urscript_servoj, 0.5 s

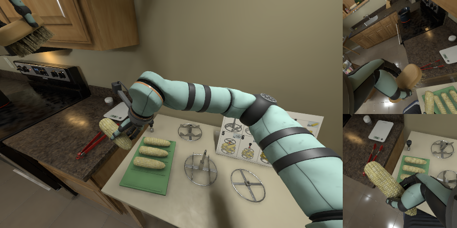R joints 95 30 -60 104 -119 92 -66, 374 133 1163, -33 75 -58, 64 -27 -71, 27, tips 23 18 104, 19 61 105, 3 56 104. L joints 161 61 -123 72 -123 154 -125, 417 263 1449, 18 -30 -94, 1 -95 31, 37, tips 13 -13 105, 18 -62 105, 4 -63 105. Torso joints 302. Base. Camera 119 -6 1446, 80 -7 -60, -8 -100 1
servoj([1.6599, 0.5170, -1.0511, 1.8132, -2.0798, 1.5980, -1.1579]) # right
rq_move(169) # right
set_thumb([0.023, 0.018, 0.104]) # right
set_index([0.019, 0.061, 0.105]) # right
set_middle([0.003, 0.056, 0.104]) # right
servoj([2.8047, 1.0679, -2.1383, 1.2532, -2.1548, 2.6853, -2.1900]) # left
rq_move(137) # left
set_thumb([0.013, -0.013, 0.105]) # left
set_index([0.018, -0.062, 0.105]) # left
set_middle([0.004, -0.063, 0.105]) # left
set_torso([0.302])
set_base([0.000, 0.000, 0.0000])

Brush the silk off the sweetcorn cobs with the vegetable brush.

servoj([1.5145, 0.4317, -0.7156, 1.7607, -1.9824, 1.4167, -0.8133]) # right
rq_move(219) # right
set_thumb([0.019, 0.058, 0.085]) # right
set_index([0.017, 0.030, 0.093]) # right
set_middle([0.004, 0.047, 0.100]) # right
servoj([2.8089, 1.0655, -2.1429, 1.2498, -2.1551, 2.6881, -2.1957]) # left
rq_move(183) # left
set_thumb([0.016, -0.043, 0.096]) # left
set_index([0.017, -0.042, 0.098]) # left
set_middle([0.004, -0.053, 0.103]) # left
set_base([0.000, 0.000, 0.0003])
